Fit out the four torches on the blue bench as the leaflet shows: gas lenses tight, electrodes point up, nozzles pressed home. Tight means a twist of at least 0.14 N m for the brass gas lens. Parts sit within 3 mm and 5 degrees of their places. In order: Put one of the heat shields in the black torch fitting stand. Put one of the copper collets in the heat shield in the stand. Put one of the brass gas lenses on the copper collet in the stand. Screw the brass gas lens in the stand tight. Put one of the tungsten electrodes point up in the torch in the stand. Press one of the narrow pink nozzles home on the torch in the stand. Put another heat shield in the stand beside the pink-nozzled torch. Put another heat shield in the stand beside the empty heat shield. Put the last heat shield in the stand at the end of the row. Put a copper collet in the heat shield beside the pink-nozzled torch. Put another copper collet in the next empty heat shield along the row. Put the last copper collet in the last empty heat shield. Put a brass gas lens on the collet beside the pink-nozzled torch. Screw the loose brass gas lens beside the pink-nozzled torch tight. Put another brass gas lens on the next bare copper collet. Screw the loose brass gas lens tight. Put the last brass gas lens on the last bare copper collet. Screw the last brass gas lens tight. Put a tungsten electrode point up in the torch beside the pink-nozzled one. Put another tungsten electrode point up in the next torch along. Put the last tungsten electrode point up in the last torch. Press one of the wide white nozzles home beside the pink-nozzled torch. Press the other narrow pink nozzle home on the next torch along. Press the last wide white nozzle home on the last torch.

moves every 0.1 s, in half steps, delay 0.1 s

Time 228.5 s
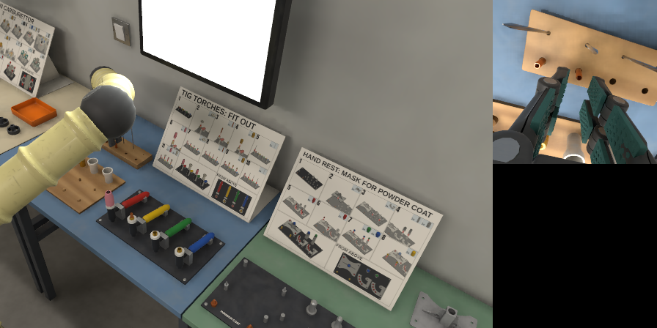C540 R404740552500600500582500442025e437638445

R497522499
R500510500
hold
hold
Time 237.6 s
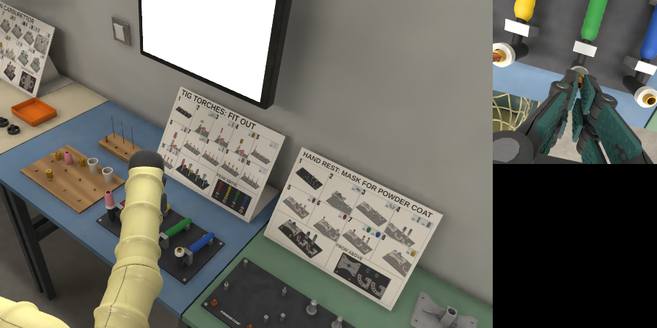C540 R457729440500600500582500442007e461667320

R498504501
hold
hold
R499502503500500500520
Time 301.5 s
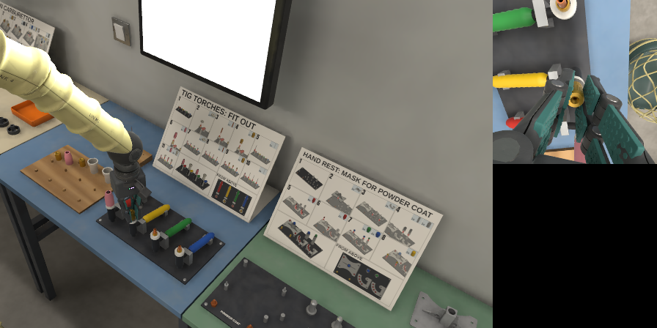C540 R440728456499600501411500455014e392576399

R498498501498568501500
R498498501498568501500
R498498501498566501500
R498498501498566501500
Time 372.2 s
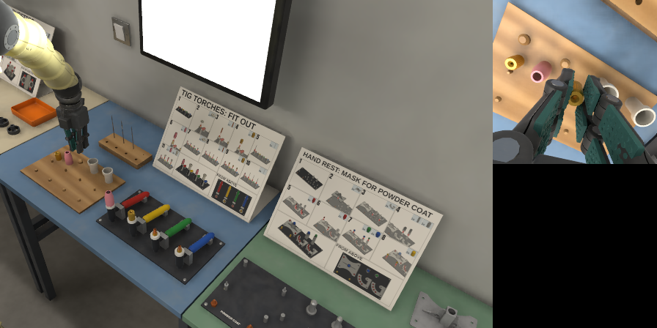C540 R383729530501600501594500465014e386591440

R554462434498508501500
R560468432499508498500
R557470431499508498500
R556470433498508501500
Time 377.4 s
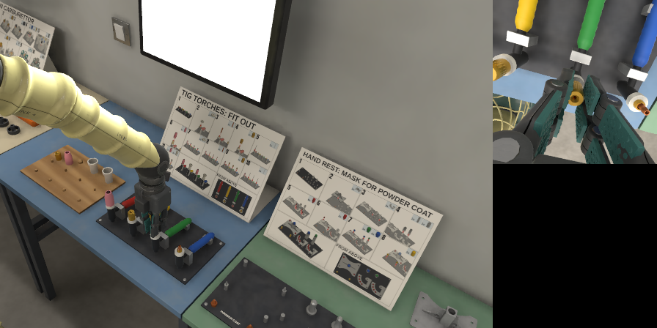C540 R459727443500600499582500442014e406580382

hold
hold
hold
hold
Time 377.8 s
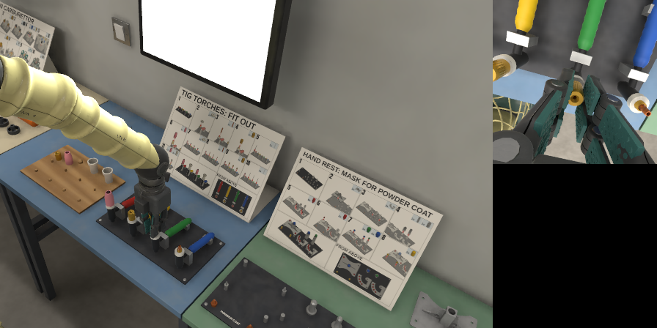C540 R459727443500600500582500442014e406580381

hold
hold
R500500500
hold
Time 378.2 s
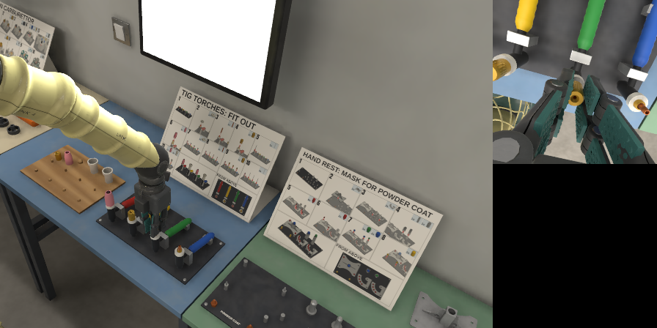C540 R459726444500600499582500442014e406580382

hold
hold
hold
hold
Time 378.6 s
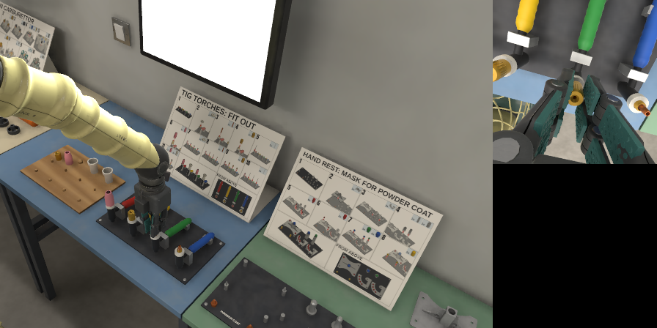C540 R459727443500600500582500442014e406580381

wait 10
R500498500500506500500
R500498500500518500500
R500500500500528500500
R498500501500530500500
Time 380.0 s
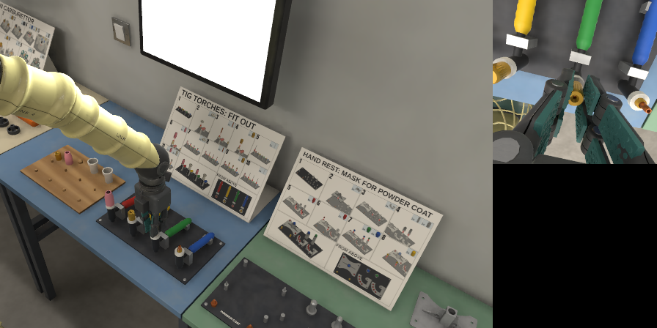C540 R459726443500600500578500437014e405580382

R498498501500530500500
R498498501500530500500
R500498500500530500500
R500500500500530500500
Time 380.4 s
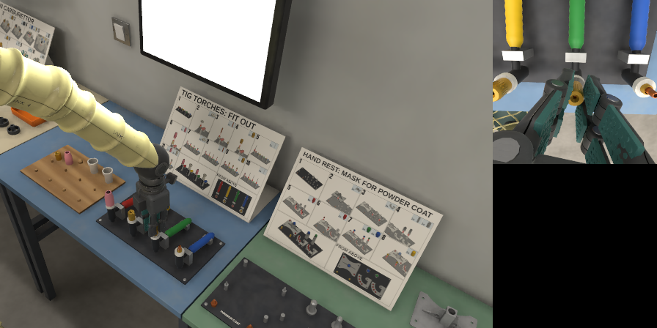C540 R459726443500600500561500421014e402579388

R498500501500530500500
R498498501500530500500
R500498500500530500500
R500500500500530500500
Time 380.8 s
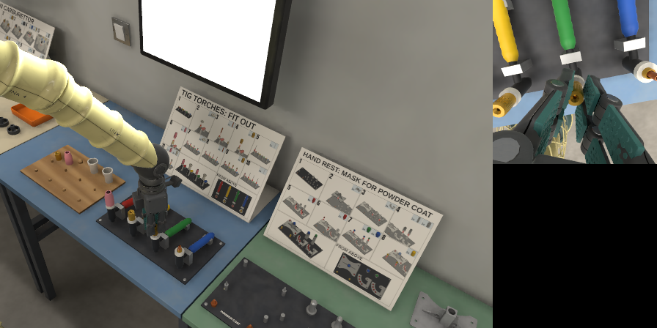C540 R459726443500600500541500409014e398578393

R500500500500530500500
R498500501500530500500
R498498501500530500500
R500498500500530500500
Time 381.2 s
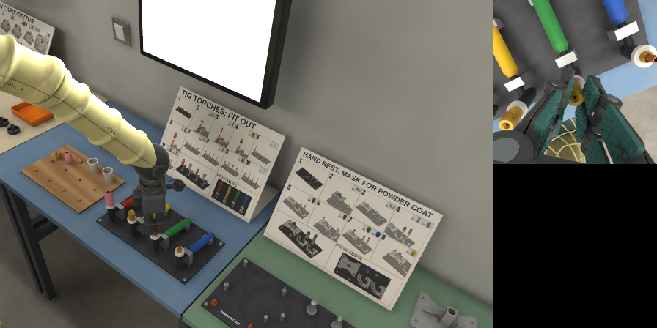C540 R459727443500600500519501402014e395577398

R500500500500530500500
R498500501500530500500
R498498501500524500500
hold
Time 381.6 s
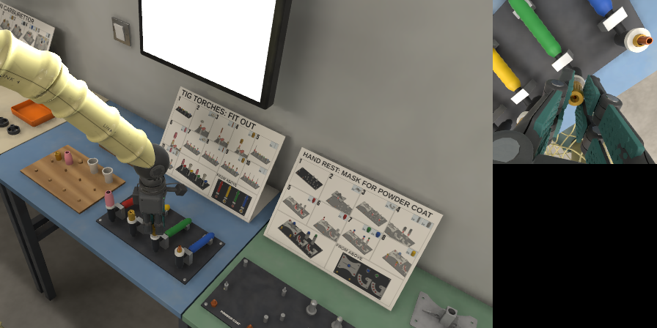C540 R459727443500600501496501400014e392577403

hold
R500500500500500500500
hold
R498500501500512500500
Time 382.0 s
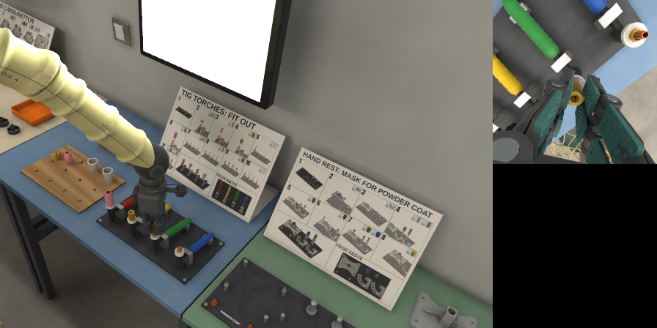C540 R459726443500600501491501400014e391577405

R498498501500536500500
R498498501500554500500
R498500501500560500500
R500500500500560500500
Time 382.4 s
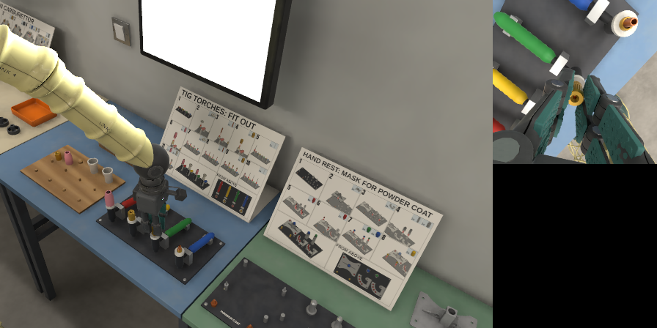C540 R459726443500600501467501405014e388578410

R500500500498562501500
R498498501498560501500
R498500501500560500500
R498500501500560500500
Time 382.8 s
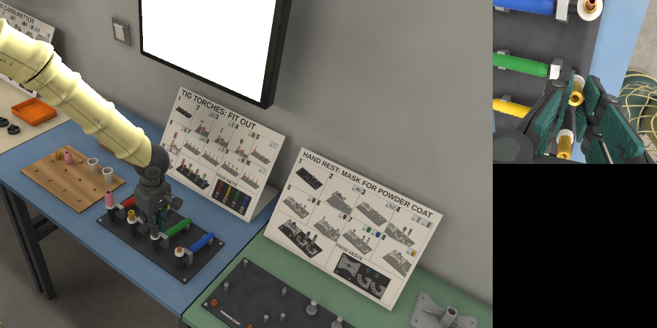C540 R459727443500600500429500430014e381580422

R498500501500560500500
R500500500500560500500
R500498500500560500500
R500498500500548500500
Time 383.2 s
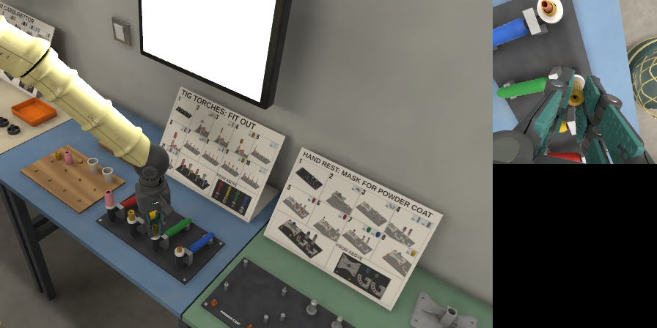C540 R459727443500600500405500470014e375583432

R500500500500524500500
R498500501
hold
hold
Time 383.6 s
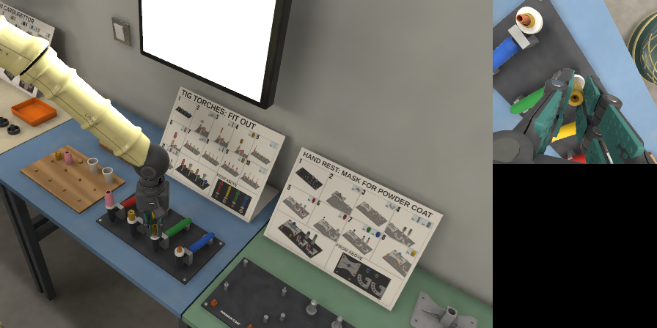C540 R459727443500600500400500492014e372585438

R498500501500500500514
R500500500500500500510
hold
hold
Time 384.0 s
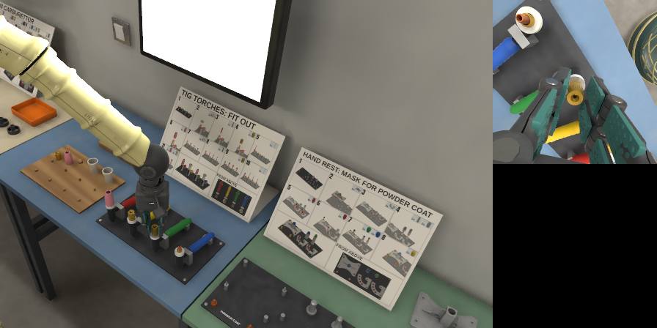C540 R459727443500600500400500492025e372585438

hold
hold
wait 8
R498500501500488500500
R498500501500464500500
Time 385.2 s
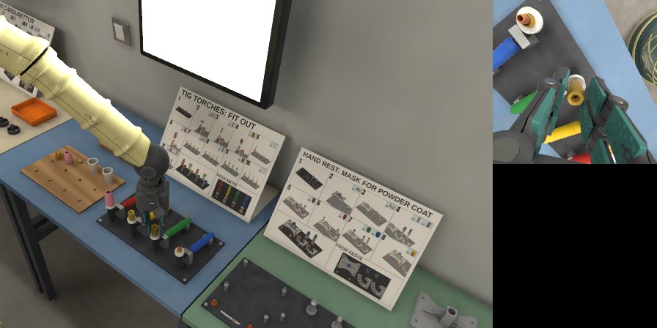C540 R459727443500600500400500491024e373585438

R500498500500446500500
R499498498500440500500
R498498501500440500500
R500500500500440500500
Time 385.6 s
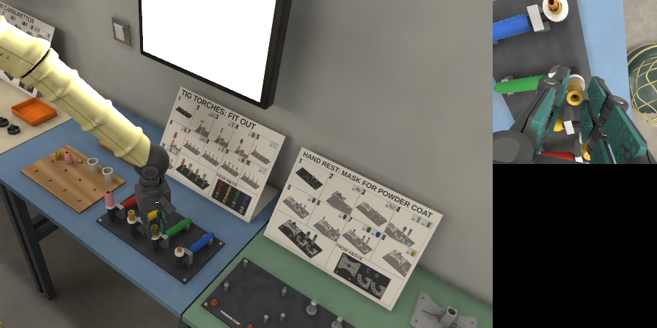C540 R459727443499600500412500452024e377582430

R500500500500440500500
R500500500500440500500
R498498501500440500500
R498498501500440500500
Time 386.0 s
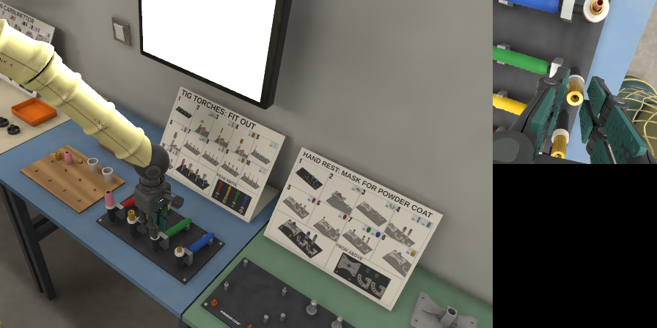C540 R459727443500600500443500418024e383579419

R498500501500440500500
R500500500500440500500
R500500500500440500500
R500500500500440500500
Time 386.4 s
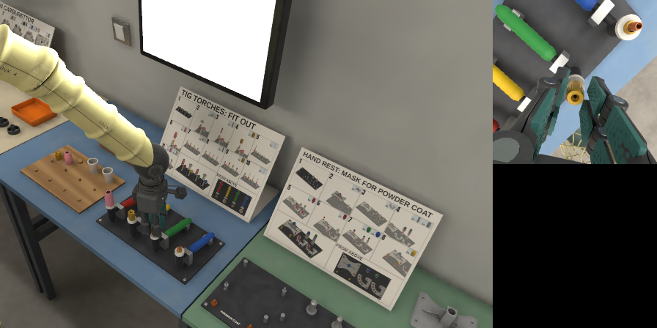C540 R459727443500600500486499401024e388578409

R500498500500442500500
R500498500500440500500
R498500501500440500500
R500500500500440500500
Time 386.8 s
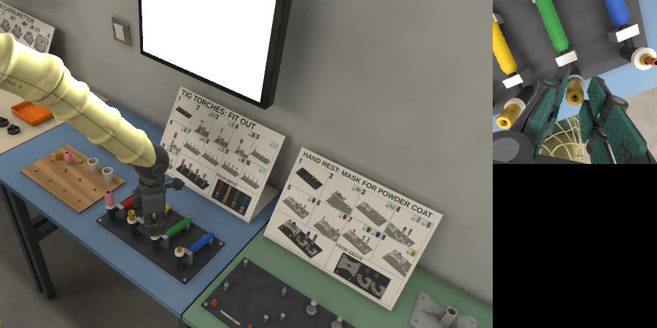C540 R459727443500600499532499405024e395577399

R500500500500440500500
R500498500500440500500
R498500501500440500500
R498500501500440500500
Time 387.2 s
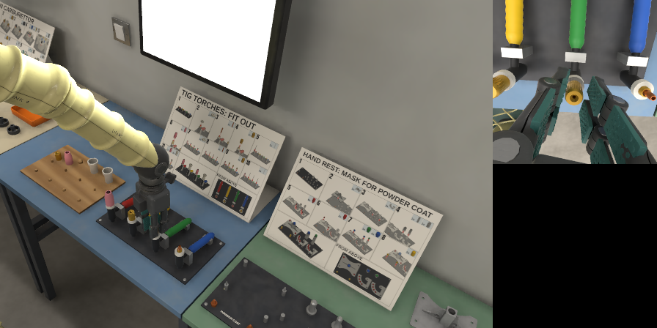C540 R459726443500600499571499430024e401578389

R499500498500440500500
R497498499500440500500
R498500501500442500500
R499500503500440500500
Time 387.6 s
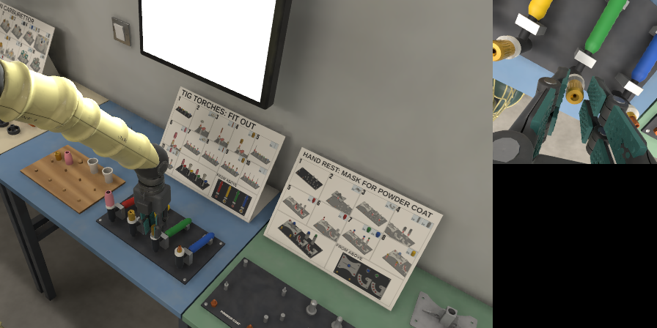C540 R459726443500600500595499469024e408581379

R500500500500440500500
R500498500500452500500
R500498500500476500500
hold
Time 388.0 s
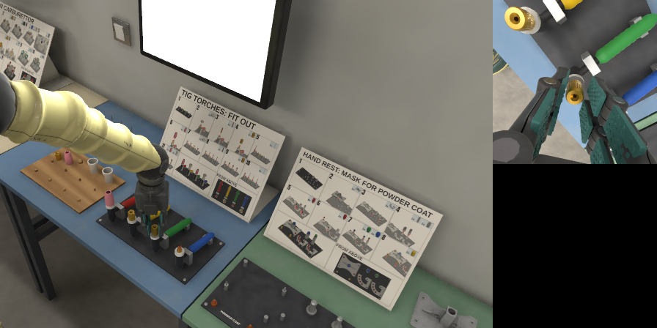C540 R459726443501600500600499508024e414585370

R499500503
hold
hold
R498500501
hold
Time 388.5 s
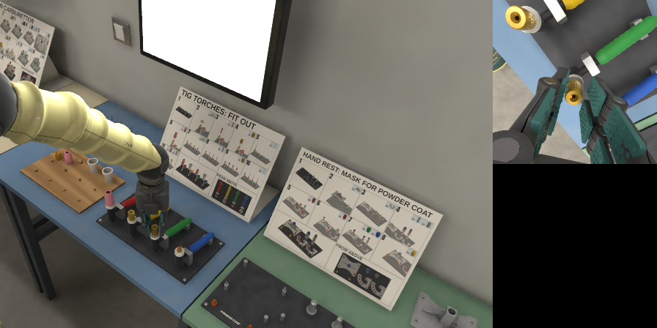C540 R459727443501600500600499508024e415585369

hold
hold
R498500501500500500476
hold
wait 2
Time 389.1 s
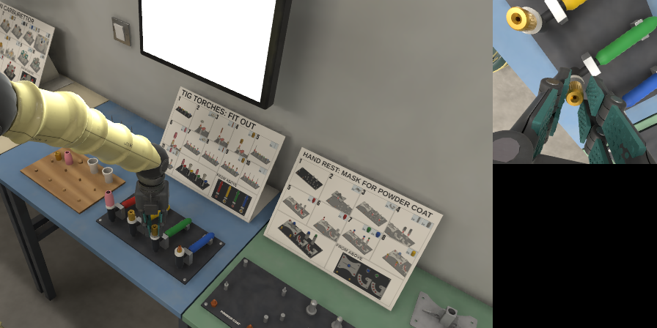C540 R459727443500600499600500508015e415585369

hold
hold
R500498500
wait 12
R498498501
hold
hold
R498498501500512500500
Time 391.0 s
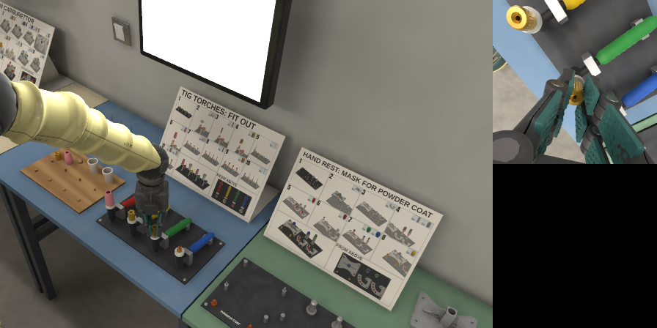C540 R459727443501600500600500508014e415585369

R498498501500538500500
R498498501500558500500
R498498501500564500500
R498498501500566500500
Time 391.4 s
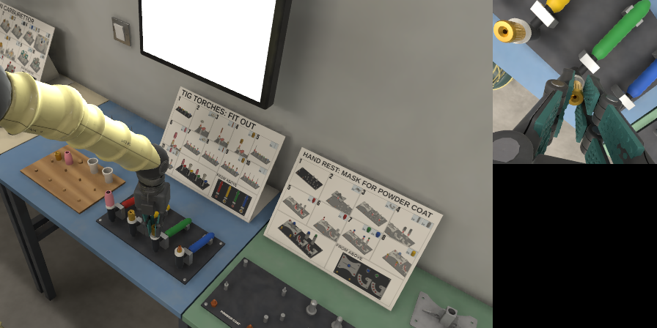C540 R459727443500600500598500483014e411582375

R498498501500570500500
R498498501500568500500
R498498501500568500500
R498498501498570501500
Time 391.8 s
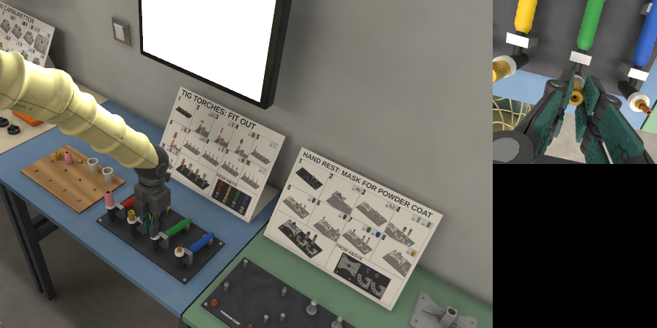C540 R459727443500600500577500436014e403579386

R498498501498570501500
R498498501500570500500
R498498501500572500500
R498498501498572501500
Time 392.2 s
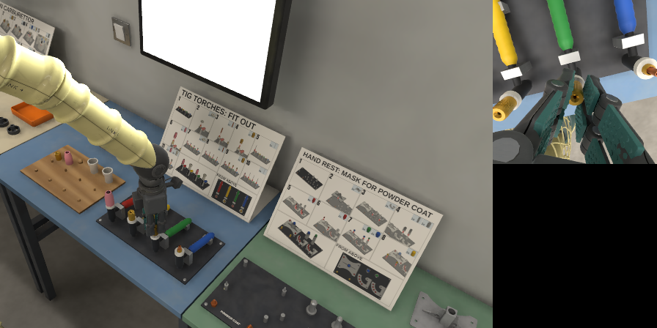C540 R459727443500600500533500406013e395577398

R498498501498572501500
R498498501500572500500
R498498501498572501500
R498498501498574501500
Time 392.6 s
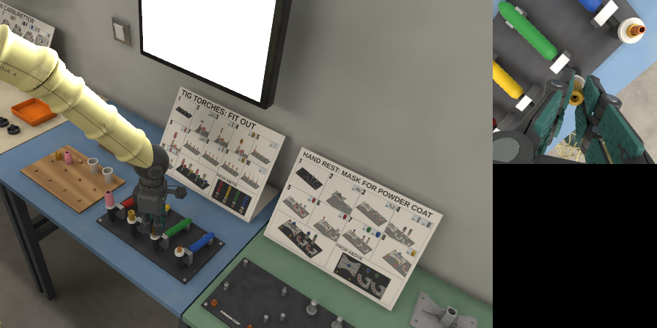C540 R459727443500600501478501402013e387578411

R498498501498572501500
R498498501498572501500
R498498501498572501500
R498498501498572501500
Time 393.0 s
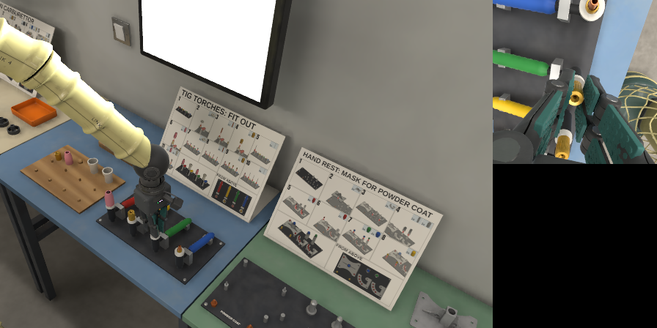C540 R459727443500600501429500429013e380580424

R498498501498574501500
R498498501498574501500
R498498501498560501500
R498498501500530500500
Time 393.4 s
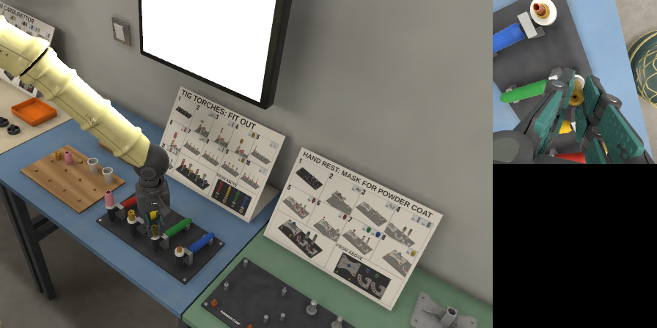C540 R459727443500600501402500479013e372585438

R498498501500506500500
hold
hold
R498500501500500500515
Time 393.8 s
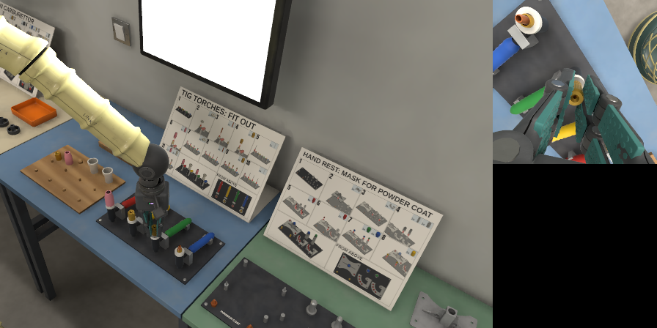C540 R459727443500600501400500492013e371587441

R498500501500500500510
hold
hold
hold
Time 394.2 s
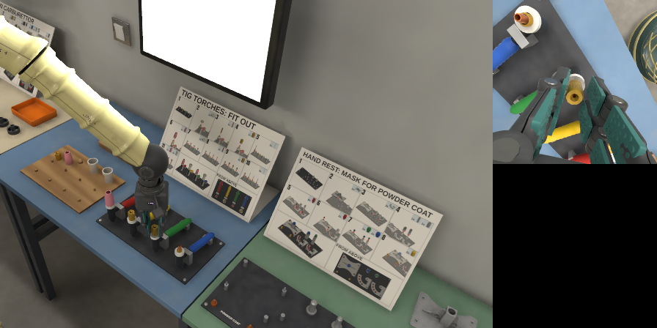C540 R459727444500600501400500493024e371587441

R500498500
hold
hold
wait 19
Re509492484
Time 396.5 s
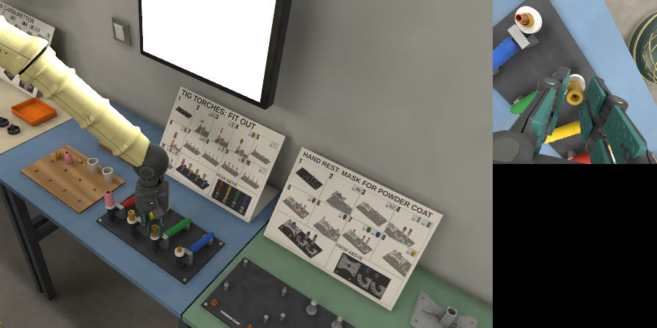C540 R459727443500600501400500492024e371587441

Re523478455
Re534472433
Re537474430
Re537476430
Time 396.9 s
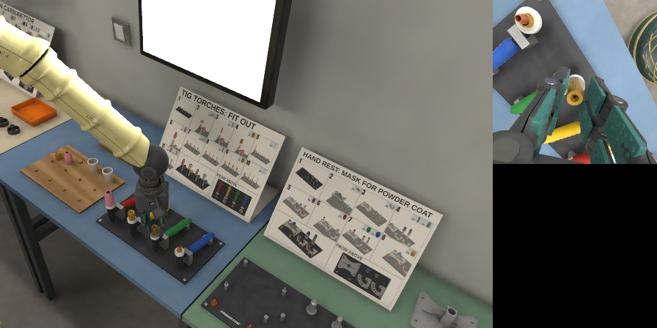C540 R459727443500600501400500492024e375583433

Re537480434
Re537484434
Re537488434
Re538490436
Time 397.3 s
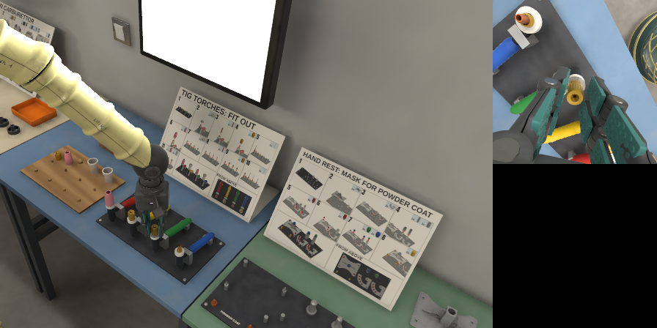C540 R459727443500600501400500492024e383579418

Re536494439
Re536496439
Re537500441
hold
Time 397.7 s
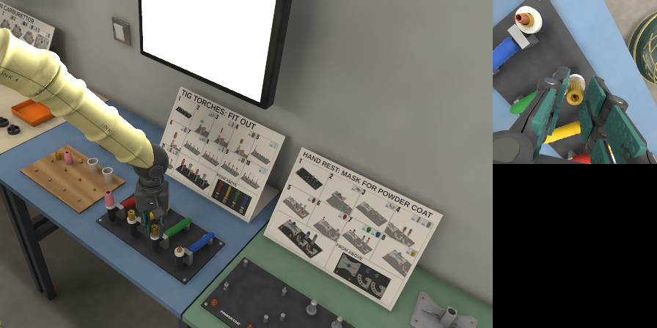C540 R459727443500600501400500492024e391577404

Re509500486
hold
hold
hold
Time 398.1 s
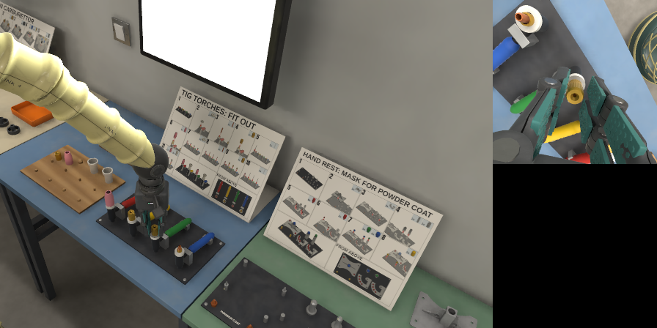C540 R459727444500600501400500492024e394577399

R500500500500488500500
R500500500500464500500
R499500498500446500500
R499498498500440500500
